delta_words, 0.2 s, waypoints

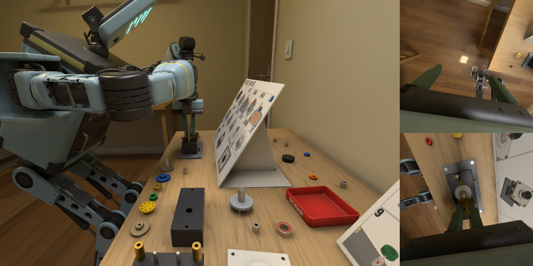R -49 214 688, 0 100 0, 100 0 -5, 16. L -63 49 1125, 0 100 0, -5 0 -100, 110. Base. Camera 297, -1 30 95, 100 5 0

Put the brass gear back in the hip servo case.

R right 0 open 18 B500500500
